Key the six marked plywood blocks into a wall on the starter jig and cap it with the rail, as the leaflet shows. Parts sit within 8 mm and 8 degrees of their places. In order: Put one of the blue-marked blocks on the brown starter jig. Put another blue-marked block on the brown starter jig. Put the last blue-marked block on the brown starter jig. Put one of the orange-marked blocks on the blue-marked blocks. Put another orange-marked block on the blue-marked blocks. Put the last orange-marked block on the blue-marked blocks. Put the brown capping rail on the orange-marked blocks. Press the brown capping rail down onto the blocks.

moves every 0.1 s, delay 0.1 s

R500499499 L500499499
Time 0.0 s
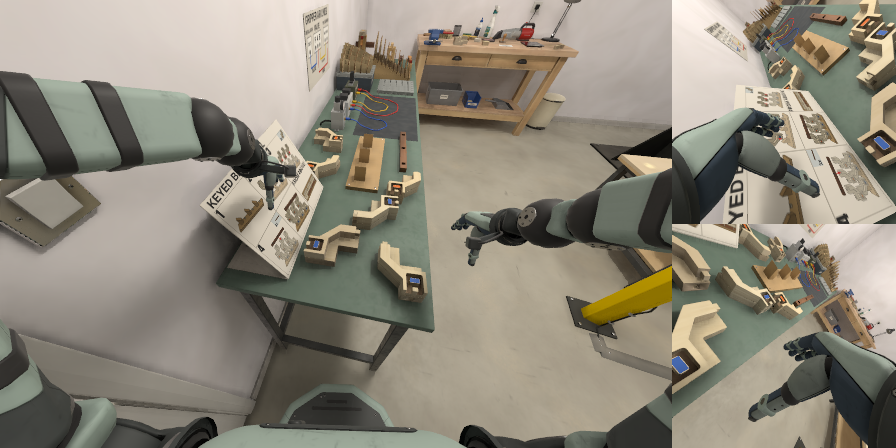C548 R578607327500600500503500600080t513490603i518589604m503589605r489590602e564508255 L469590353500600500497500400080t513510603i518411604m503411605r489410602e435515271

B500498500
B500492500
B500483500
B500474499
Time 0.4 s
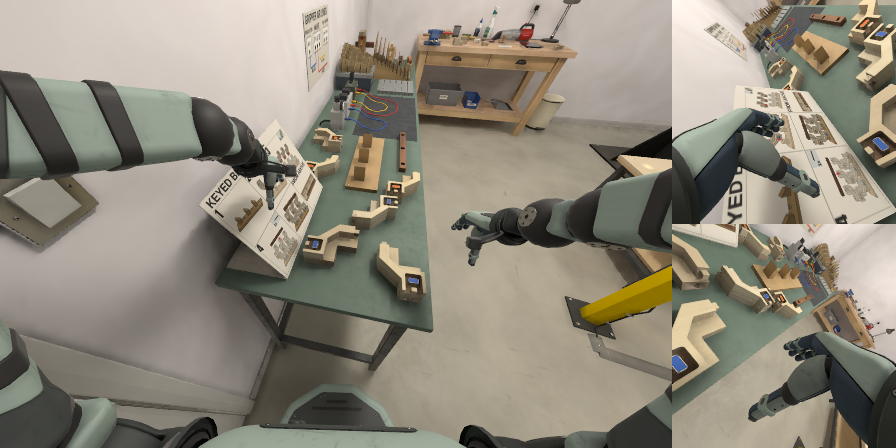C548 R578607327501600500503500600080t513490603i518589604m503589605r489590602e565508255 L469590353500600500497500400080t513510603i518411604m503411605r489410602e437515271

B500466499
B500459499
B500453499
B500446499
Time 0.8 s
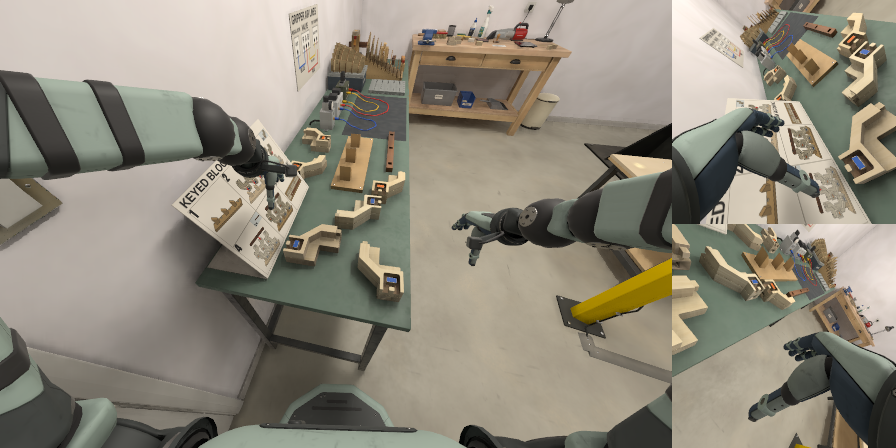C548 R578607327500600500503500600080t513490603i518589604m503589605r489590602e564508255 L469590353500600500497500400080t513510603i518411604m503411605r489410602e436515271

B500441499
B500438499
B500435499
B500432499
